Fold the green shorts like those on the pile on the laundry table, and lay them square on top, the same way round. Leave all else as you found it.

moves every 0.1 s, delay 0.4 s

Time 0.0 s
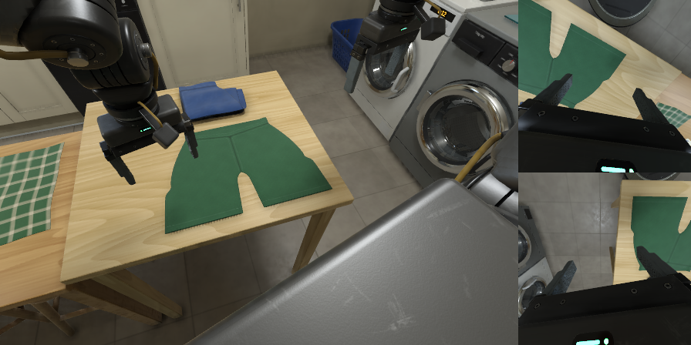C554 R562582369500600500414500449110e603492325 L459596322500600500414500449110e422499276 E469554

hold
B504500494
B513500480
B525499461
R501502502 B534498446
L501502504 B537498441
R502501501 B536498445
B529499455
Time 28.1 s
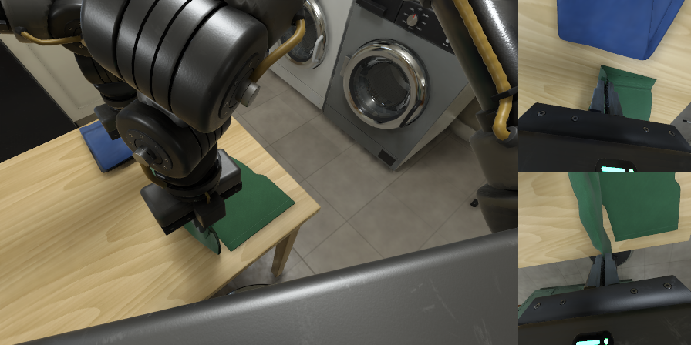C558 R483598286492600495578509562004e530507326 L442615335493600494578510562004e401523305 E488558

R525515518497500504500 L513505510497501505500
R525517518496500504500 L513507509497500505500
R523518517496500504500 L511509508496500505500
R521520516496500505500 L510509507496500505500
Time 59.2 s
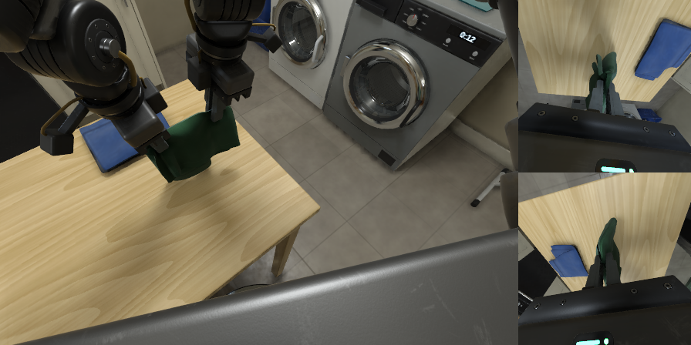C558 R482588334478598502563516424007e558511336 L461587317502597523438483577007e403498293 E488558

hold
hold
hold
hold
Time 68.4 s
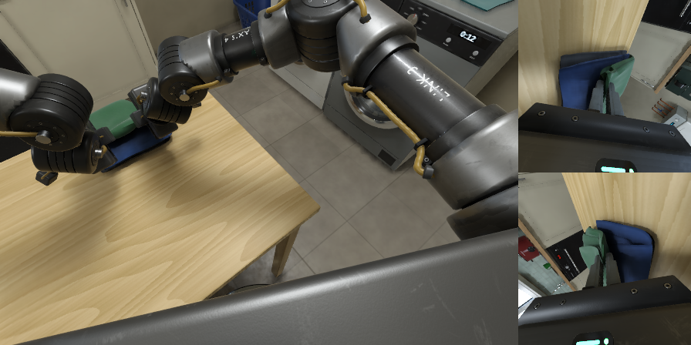C558 R430621363443568546543573447007e527546336 L409620345467568566457427554007e388531300 E488558

R507505493 L505504493e512500506
R506506494499500499500 L505504493e513498506
R505506496 L504503494e512497505
Le505498502
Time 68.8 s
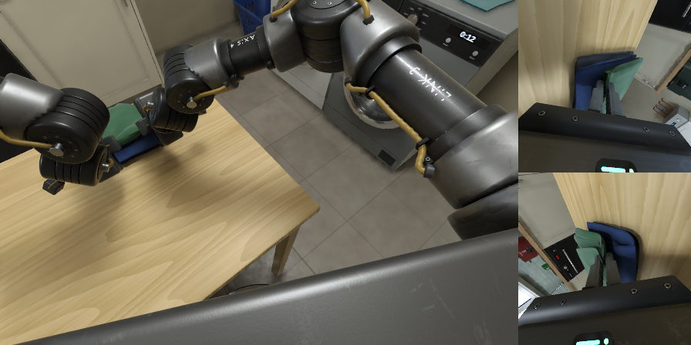C558 R433623359443569545544572446007e529547337 L412623342467568565457428554007e395530304 E488558

hold
L500502499
hold
hold
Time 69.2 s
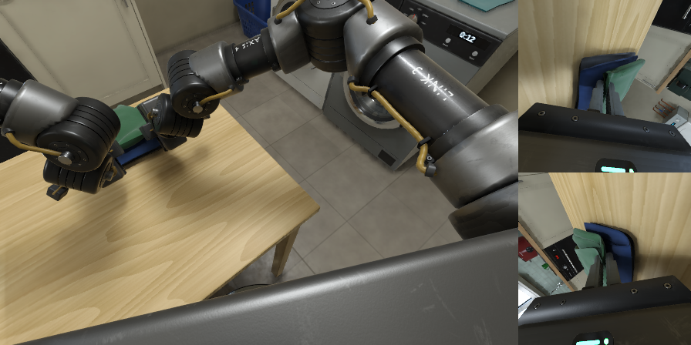C558 R435624357443568546543572446007e530547338 L414624340467568565456428553007e400529307 E488558

R501503499 L501501499
R501502498 L501499498
R503501496 L502499496
R504501494 L503499494
R504501495 L503500494e509496503
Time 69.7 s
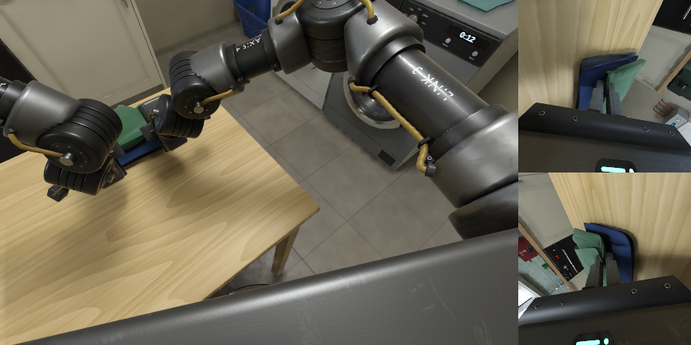C558 R435624357443568546543572446007e530547338 L414624340467568565456428553007e400529307 E488558

R503501496499500500505 L503500496499500500515e512494503
L502500497499500500505e509494502
R501500500499500499517 L501499499500500500513
R499499502 L500500501
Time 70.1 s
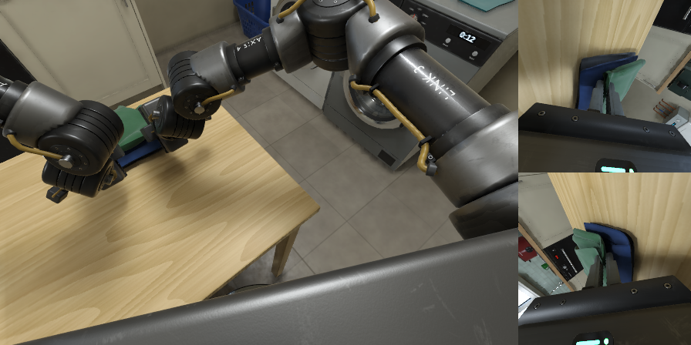C558 R436624356443569546544572446007e531547338 L415623338467569565456428554007e402528307 E488558

R498500502499499499513 L497496504500500500524
R497498503 L497494504
R498499502499500499513 L498496503499500499514
R497497503499500499500 L498496504499500499500
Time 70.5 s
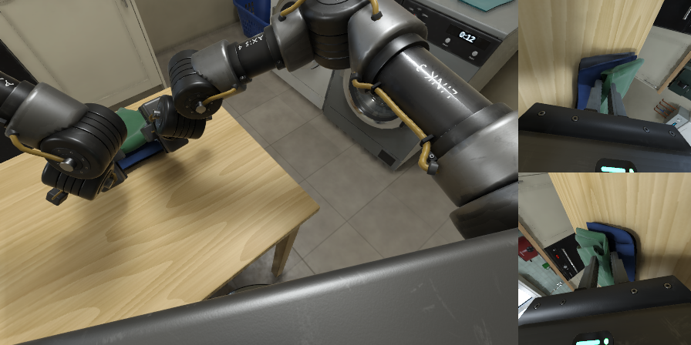C558 R437623355443569545543572446023e531546338 L415623337467569565456428554013e405526308 E488558

R498499502498500498505 L498497503498500498505
R499498501498500498500 L498497502498500499500
R501499498498500498500 L501498499498500498500
R503499495498500498500 L504499496
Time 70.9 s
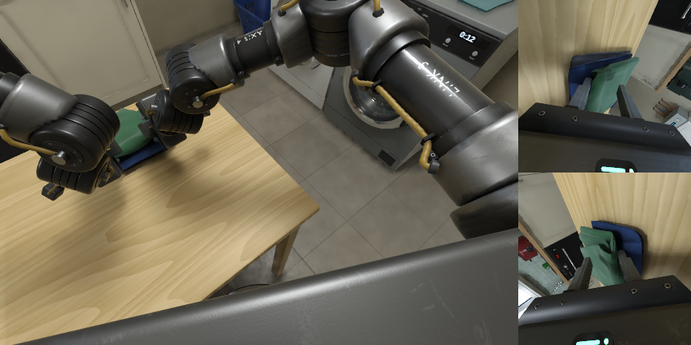C558 R436621357443569545544571446048e531545338 L414621339467569565456429554047e401524306 E488558

R505499492498500499500 L506498493498500498500
R507499492497500498500 L507498492497500498500
R507500491496500497500 L507499492497500497500
R507499491496500497500 L507499491496500497500
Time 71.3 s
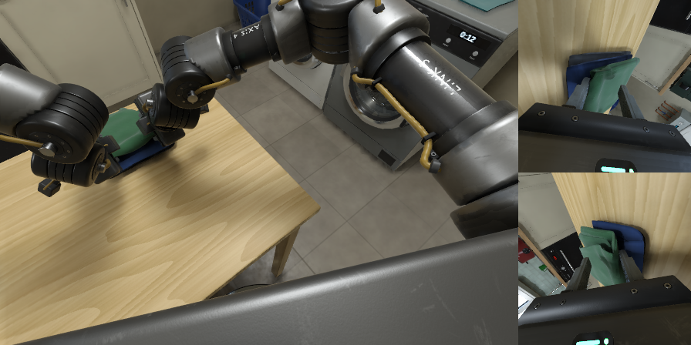C558 R436620356445571543546569444052e531543337 L415620338469571563455431556052e399523304 E488558

R508498491496500497500 L507498489496500497500
R509495492496500496500 L507496489495500497500
R509492492495500496500 L506494489495500496500
R509489493493500495500 L504489489494500494500
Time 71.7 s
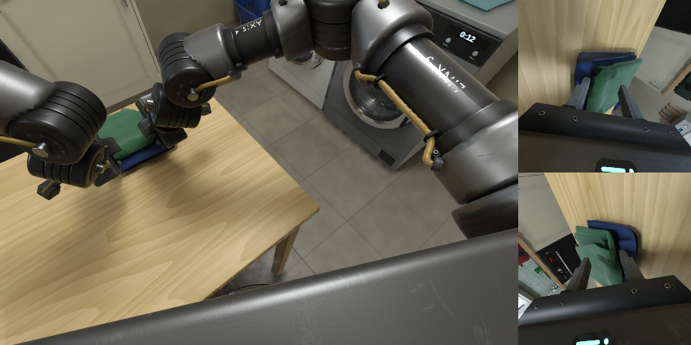C558 R438620353447575540548565441052e531542338 L417619335471574560452434558052e398521303 E488558

R511486495492500494500 L501486488493500494500
R512481498491500493500 L498482488491500493500
R514479501491500492500e504477497 L496479487490500493500
R514477503490500492500e503476496 L495476486490500492500
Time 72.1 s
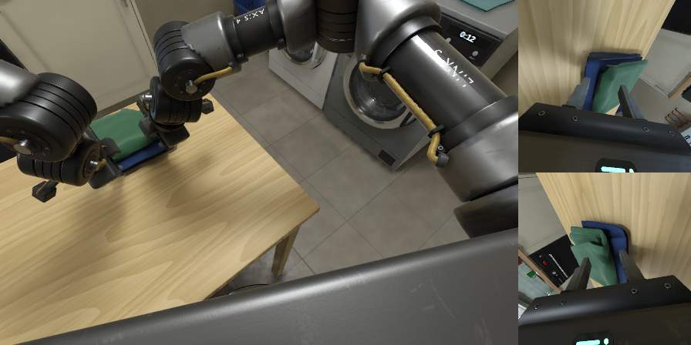C558 R442618350451580535551559437052e532539338 L419618331475579555449441563052e396518301 E488558

R515475504490500491500 L494476485490500492500
R514476504491500492500 L494477486491500492500
R512479503493500494500 L496480489493500493500e481488471
R508488502495500497500 L498487493496500496500
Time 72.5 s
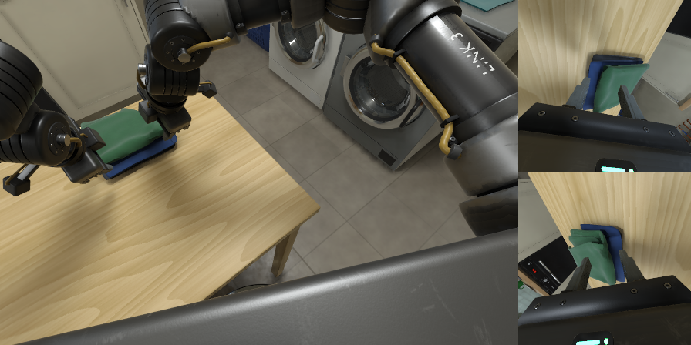C558 R447610349459587525556546431052e534532337 L419610326482587545444453569052e385512291 E488558

R505495501
L500500499499500500500
hold
hold
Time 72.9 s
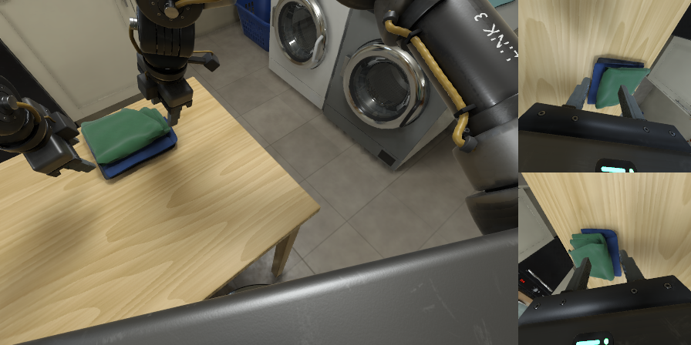C558 R452602351467593515559533427052e535525336 L417602321492593536441467573052e375507278 E488558

hold
R497504502500500499496 L501504506499500499496
R493509505499500498490 L501509512498500499490
R487514506497499498500 L501514519498500497500
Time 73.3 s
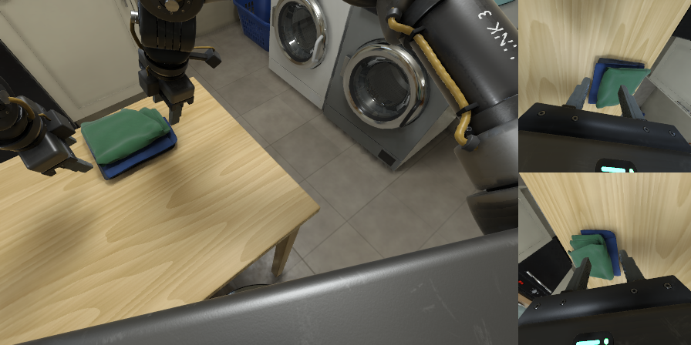C558 R453601351468594514560532426052e535524336 L417601321492594534440468574052e374505276 E488558

R481516505495499498492 L501516521498500496493
R479518503494499498500 L501517522497500495500
R479520502494500497496 L502518520496501494496
R483522502494500497500 L501519517496501495500
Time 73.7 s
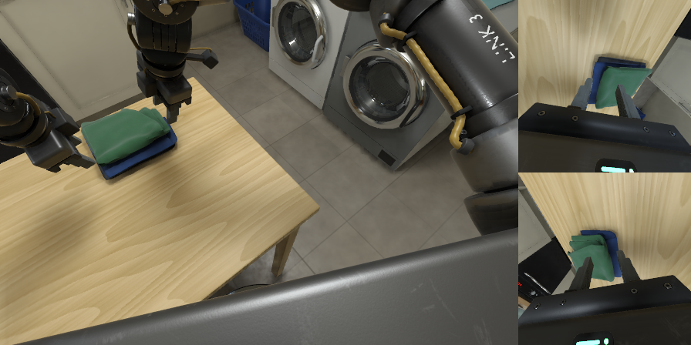C558 R450604352469594512560529426042e531526335 L417604325494594533440470574042e374508278 E488558

R486522502495500498500 L501521514497500495500e495527508
R490522501497500498500 L501522510498500497500e496525508
R494520501498500499500 L501521506498500498500e497522507
R497518500 L501518502e500513506
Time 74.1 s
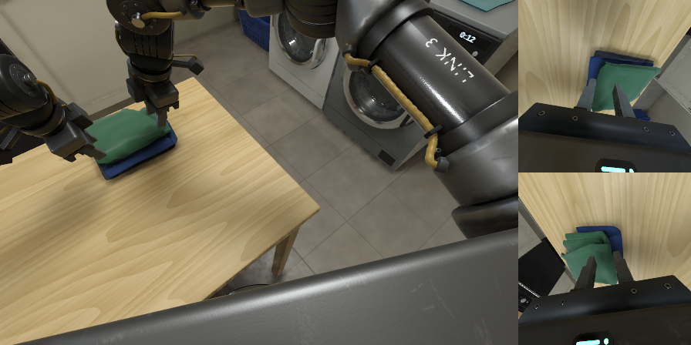C558 R443611353472596505562522424032e522531332 L417610332500596528439478576031e373514281 E488558

R500515501500500500500 L501516500
R500512499 L500513499
R500509499 L499510500
R500507500 L499507500
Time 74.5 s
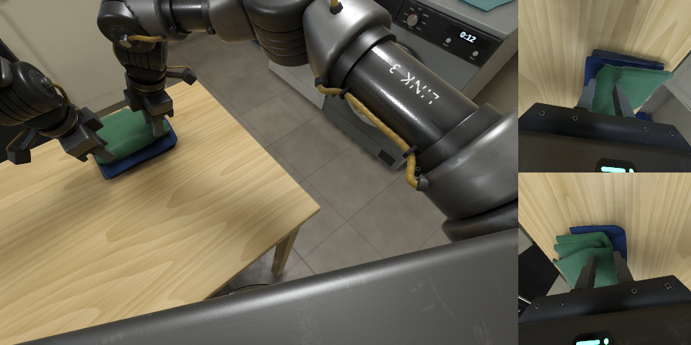C558 R439619354475597500562517424032e513537327 L418619335504597525438483576031e372523284 E488558

R500506500 L500505500
L500503500
hold
hold
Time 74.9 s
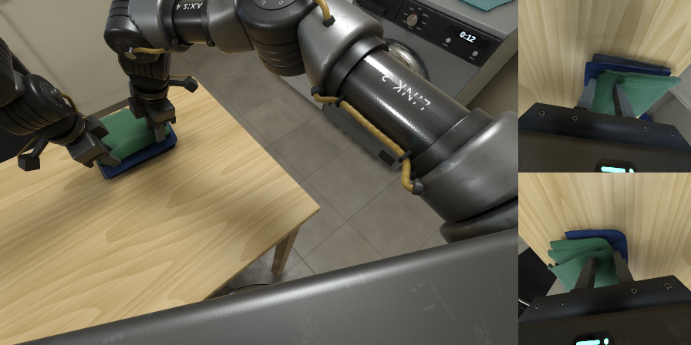C558 R439623353475597501562517424032e512541327 L417623335504597525438483577032e372527286 E488558

R499502501500500500496 L499501501500500499497
R499502502500500500492 L498501502500500499493
R499502502 L498501502
R499502502499500499494 L498501502499500500495
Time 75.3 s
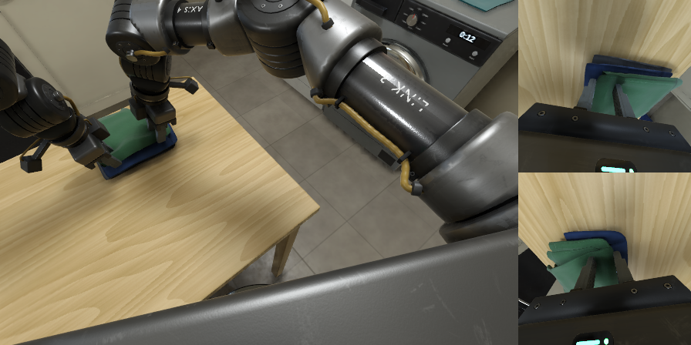C558 R439624354475597501562517424032e512542328 L417624336504597525438482576032e372528286 E488558

R499501502
R499501501500500500495 L499501502499500500496
R499502501500500500500 L499501502
R499502501500500500496 L499500502500500500495
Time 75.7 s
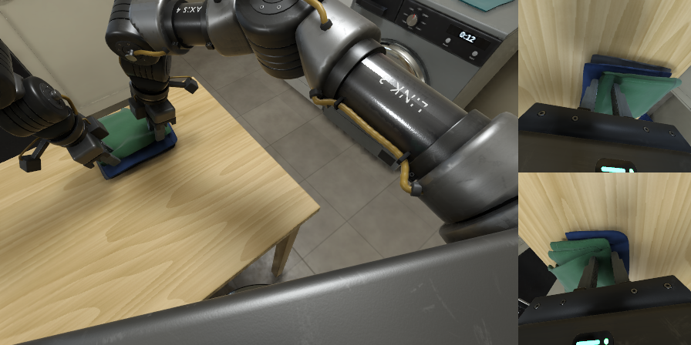C558 R439624354474597501562517424021e512542327 L417624336504597526438483576020e371528285 E488558

R498502502 L498500502
L498501502
R499502501
hold
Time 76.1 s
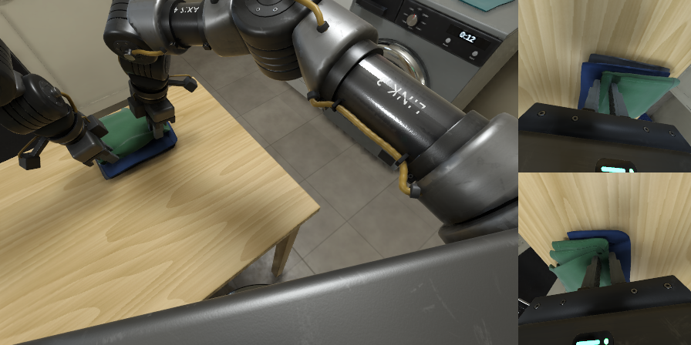C558 R438624355474597501562517424014e510542327 L416624337504597525438483576013e371528286 E488558

R500502501499500500493 L500501501500500500493
R499502501500500500493 L499501501500500500493
hold
hold
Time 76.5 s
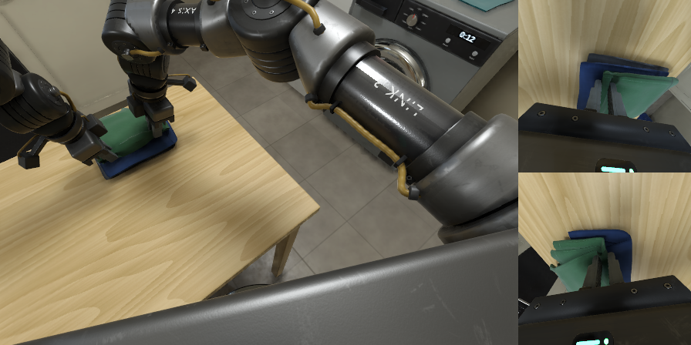C558 R438624355475597501562517424013e509542326 L416624337504597525438483576013e371528286 E488558

hold
hold
hold
hold
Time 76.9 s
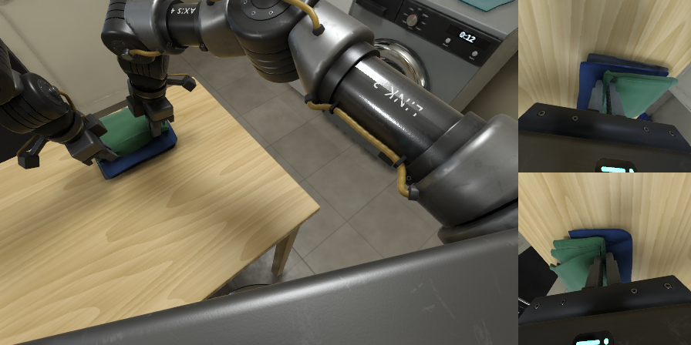C558 R437624355474597501563517424008e509542326 L416624337504597525438483576009e371528285 E488558

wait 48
R501501502 L499499501
R501499502 L499497501
R501497502501500500500 L499495501501500502500
R501496501503500502500 L500495501503500503500
R502496500505500504500 L501495500505500505500
R502496499507501506500 L501496499507500506500
R502496498508500507500 L502497498509500507500
R502498497509500508500 L503498497510500507500
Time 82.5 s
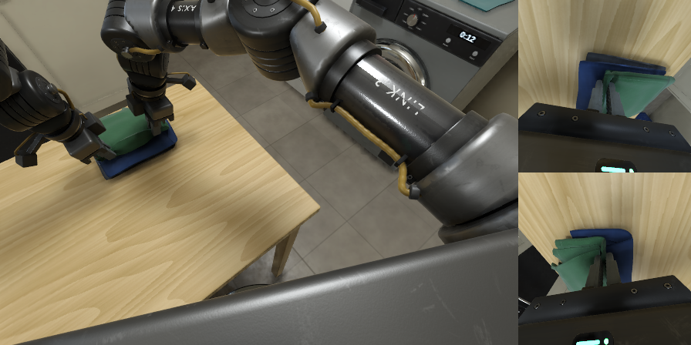C558 R438623355474596502563519424008e511541327 L416622337503596527438481576008e372526285 E488558

R503499496510500508500 L504499496510500508500
R504499495510500508500 L504500495510500509500
R504499494510500508500e522500510 L504500495510500509500
R504499494510500508500e519500508 L504500494509500508500
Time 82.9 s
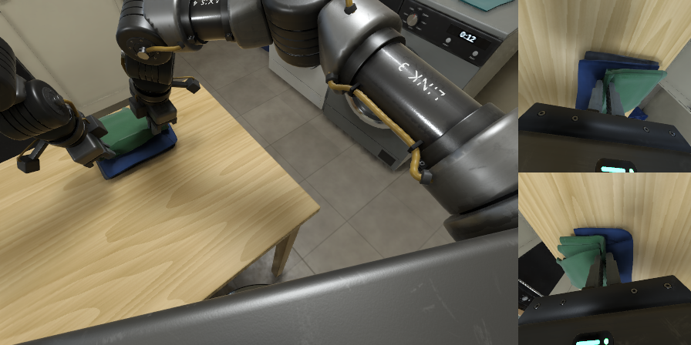C558 R438621355466594511560530426007e518540331 L416621337496593536440469574008e373525286 E488558

R504500494509500508500e515502507 L504500494509500508500
R504500495508500507500 L504501494508500507500
R504501496507500506500 L505500496507500506500
R504501496507500505500 L504500496506500505500
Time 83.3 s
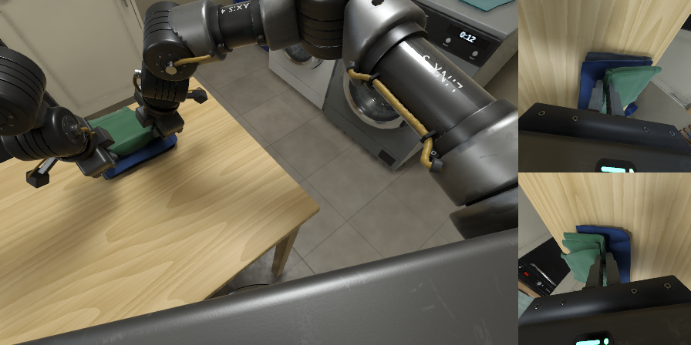C558 R440621353457587523556546431007e527541336 L418621335485587548444453568008e378525291 E488558

R503500496505500504500 L503500496506500505500
R503499497504500504500 L501500497505500504500e528498515
L501500499
hold
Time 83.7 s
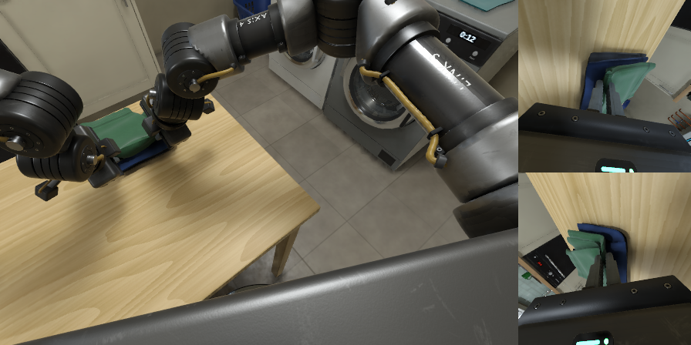C558 R441621351449580532551558437007e533542338 L419621333478580556449442563008e388524298 E488558

L500500500500500501500
hold
hold
hold
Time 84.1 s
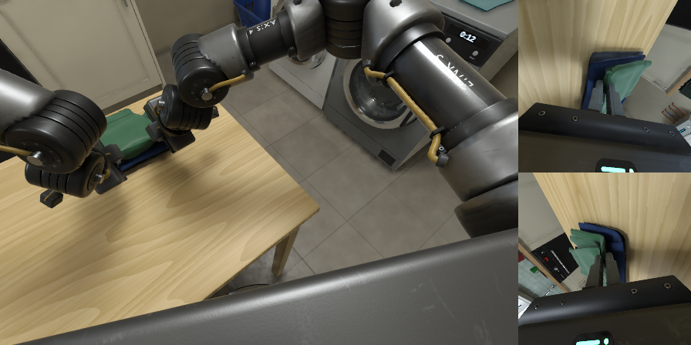C558 R442621350446576536548564440007e535543339 L420621332475576561451436560008e397524303 E488558

R499500500500500500507 L500499500500500500506
R498499501501500500517 L499499500500500500516
R498498502 L498497502
R498496504500500500510 L497496503500500500521
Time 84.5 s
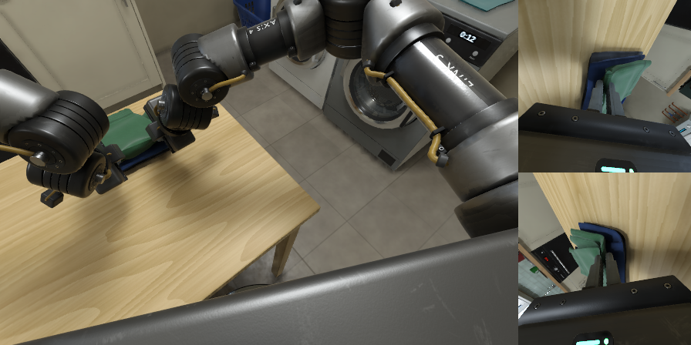C558 R442621350446576536549563440007e536543339 L420621332475575561452436560008e398524304 E488558

R498496504 L497495503
R497496503500500500510 L497496503500500500509
R497497502 L498496503
R498496502500500500506 L498497503500500500507
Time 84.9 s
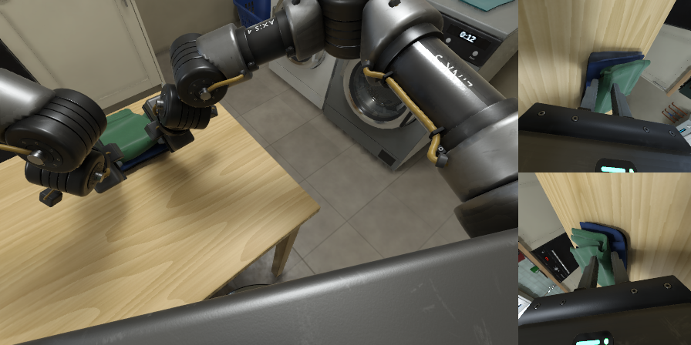C558 R441621351446576537549564440031e535543339 L420620333475575561452436560031e397523303 E488558

R499497501499500499500 L500497501499500499500
R501498499498500499500 L501498499
R503499496498500498500 L503499496498500498500
R506500494497500497500 L505500494497500497500
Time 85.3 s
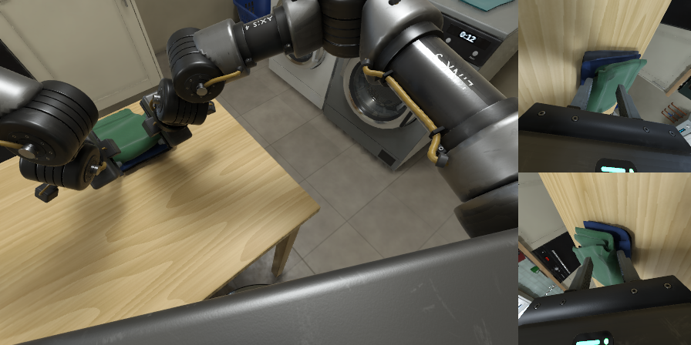C558 R440619352446576536549564440050e535542339 L418619334475576561452436560050e395522302 E488558

R507501492495500496500 L507500493495500496500
R508501491494500496500 L508501492494500495500
R508501491494500495500 L508501491494500495500
R508500490494500495500 L508500489494500495500
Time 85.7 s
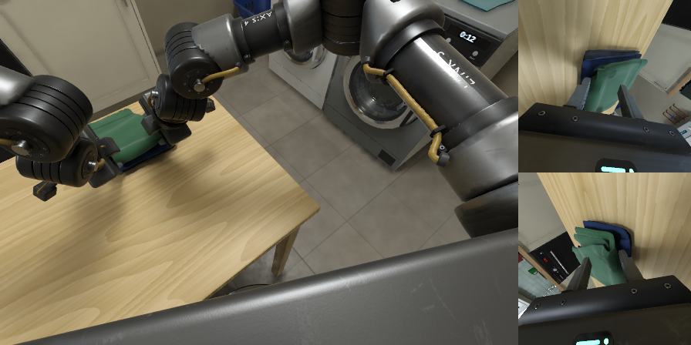C558 R441619351447578535550561439051e534541339 L419618333476577559451438561050e393522300 E488558

R507499490494500495500 L509500489494500495500
R508499490494500495500 L509500490494500495500
R508499490494500495500 L508500491494500495500
R508500491494500495500e497492498 L507499491494500495500
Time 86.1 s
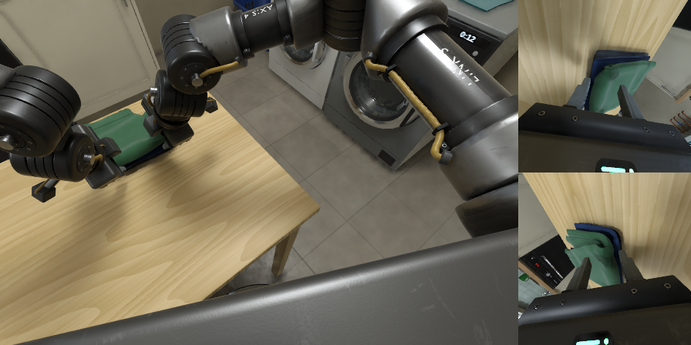C558 R444619348452583528553553434051e535540339 L422618330481583553447446565050e389521298 E488558

R506499492495500496500 L506498491495500496500
R505499493496500496500 L506498492496500497500
R504499495 L504499495497500498500
hold
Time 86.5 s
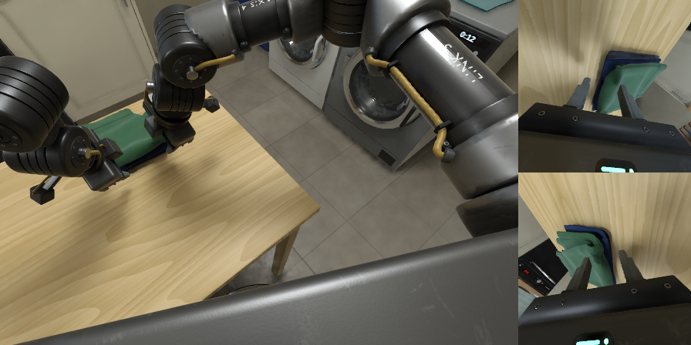C558 R447619344458588521557544430051e534538338 L425618326487588546444455569050e387520296 E488558

hold
hold
hold
R502503497500500500486 L501503498500500500486
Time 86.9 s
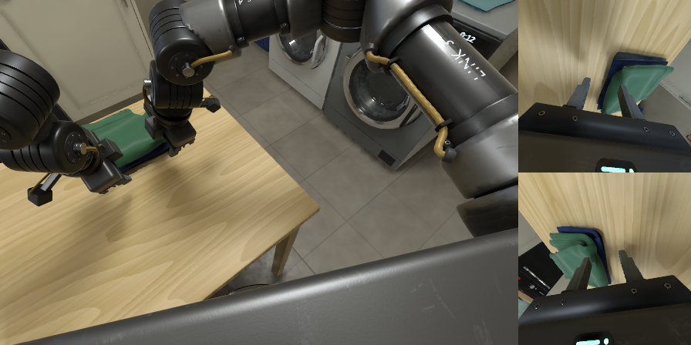C558 R449619342461591518558539428051e533536338 L427618324490591541442461571050e385519294 E488558

R503507495500500500471 L502507497500500500471
R504510495 L503510496
R503510496500500500467 L503510497500500500474
R502512497500500501500 L502512498501500501500
R501513499501500501486 L500513499502500501492
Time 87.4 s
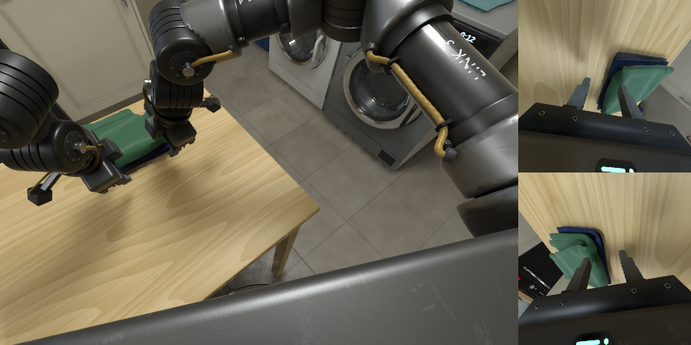C558 R449619342461591517558539428051e533536338 L427618324490591541442461571050e384519294 E488558

R499515502 L499514501
R498515504 L498515503e499512503
R496514505501500501500 L496514505501500501500
R495511506 L494512505
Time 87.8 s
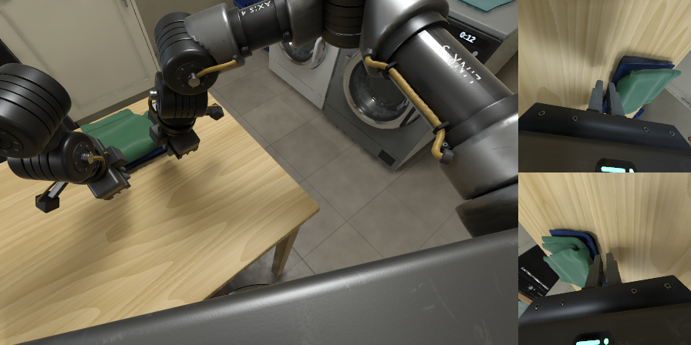C558 R450623340461591517558539428009e534539338 L428623322490590542442461571008e386523297 E488558

R494508506501500501500 L494507507501500501500
R494505507 L493504507e489512495
R494502507 L494502507e488511494
R494500507 L494501507e487511493
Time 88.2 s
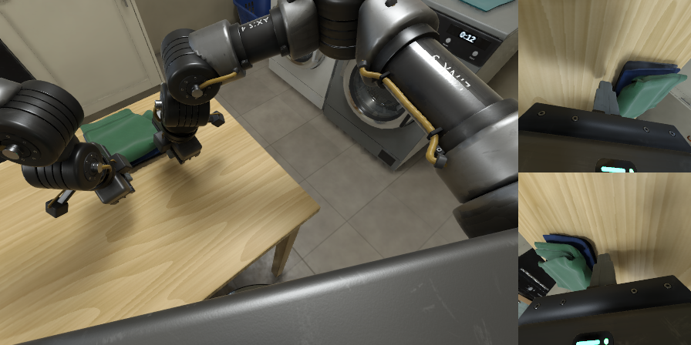C558 R450628341460590519558540429000e533543339 L427628323489590543442459571000e387528298 E488558

R495500506 L496500507e491507495
R495500506 L496499507
R496501506 L496499506
R495501506 L495499506
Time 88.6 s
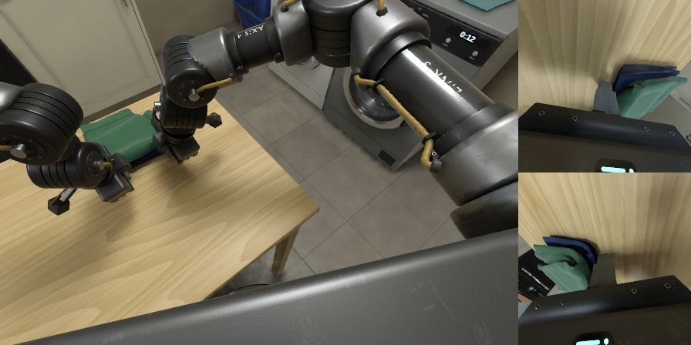C558 R447631344460590519558541429000e532545338 L425630326488589544443458570000e383532297 E488558

R495501506 L495500506
R495501507 L496500506
R495501507 L496501506
R496501506 L496500506
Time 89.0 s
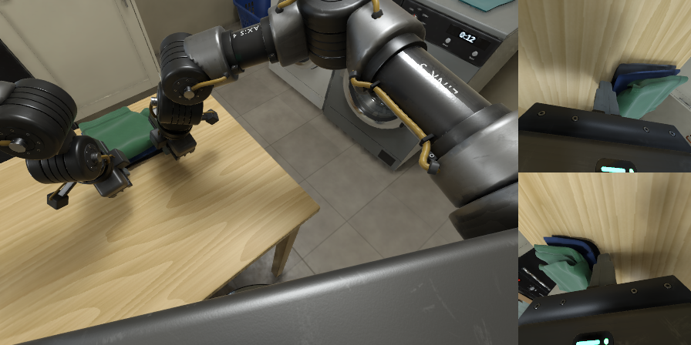C558 R445631346460589519557541429000e530546338 L423630329488589543443458570000e380534295 E488558

R497501505 L496500505
R497501504 L497500503
hold
hold
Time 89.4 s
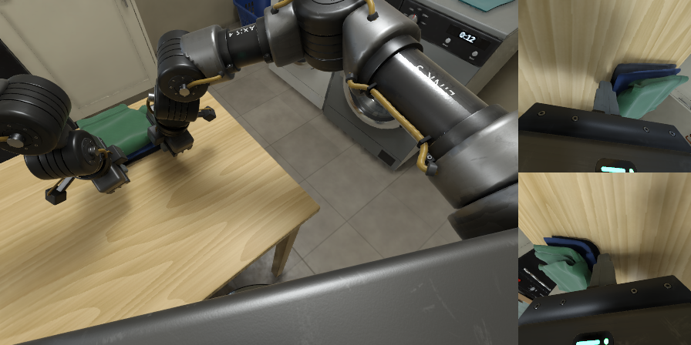C558 R443631349460589519557541429000e529546337 L421630331489589544443458570000e378535294 E488558

L500500501
hold
hold
hold
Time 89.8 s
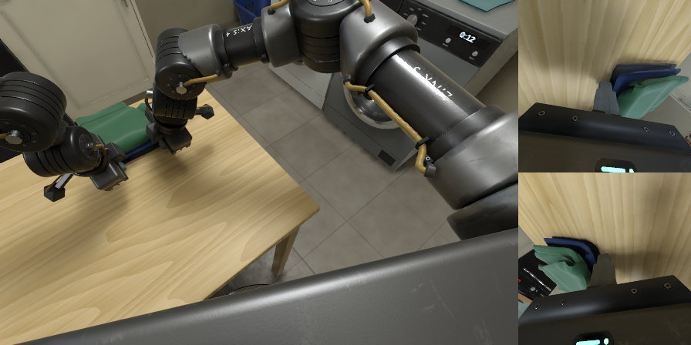C558 R442631350460589519557541429000e528547337 L420631332489589544443458570000e377535293 E488558

hold
R501500498 L501500499
R502500496 L502500497
R505498494 L504499493
R508496491499500499514 L506497490499500499514
R511494488497500498508 L509495486497500498508
R513493486496500497522e504488501 L511492484496500497522
R516489487496500496500e506483501 L510487481495500496500
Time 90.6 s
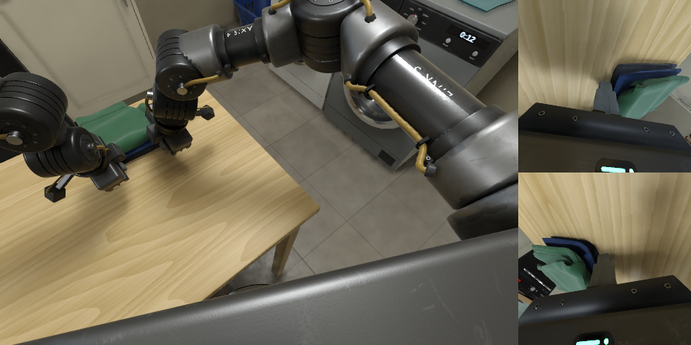C558 R443631349460589519557541429000e528546337 L421631332489589544443458570000e378535293 E488558

R518483489495500495538e507481501 L507483480494500496537
R519477493494500494500 L503478479493500495500
R521473497493500493540 L500475479491500495537
R523470501492500492527 L495471478491500495500
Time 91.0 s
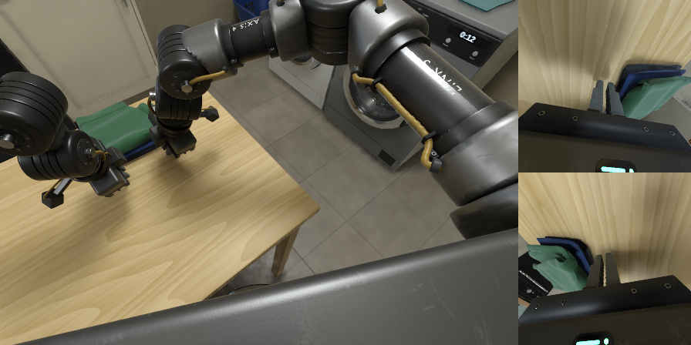C558 R447629345462591516558537428006e530544337 L424628326491591540441463572007e379533294 E488558

R524469503492500491535 L491468478491500495531e481474468
R525467507493500491500 L488466478490499495500
R525467509494500492530 L486467479490499495531
R524470511494501492500 L486470480491500496500
